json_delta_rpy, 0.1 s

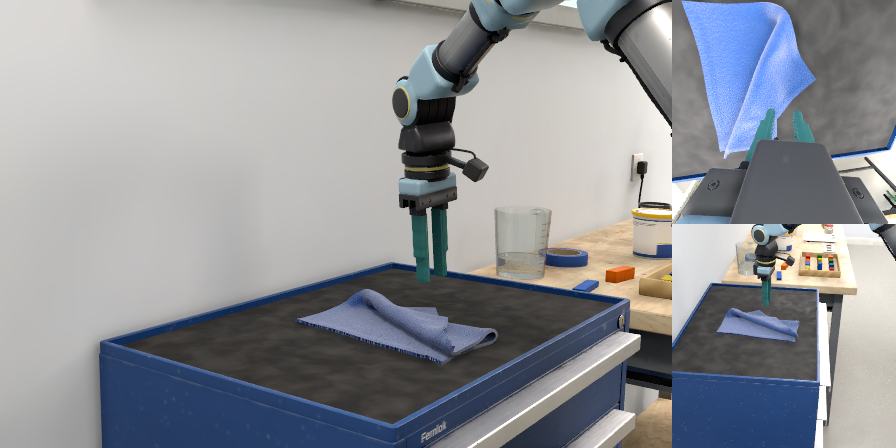R 381 -644 1040, -9 -6 -99, -81 -58 11, 26. Camera 678 539 1297, -13 -98 -16, -99 13 1

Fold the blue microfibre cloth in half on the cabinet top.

{"arm": {"position": {"x": -3.5, "y": -21.4, "z": -4.7}, "rotation": {"roll": 1.3, "pitch": -1.5, "yaw": -0.5}}}
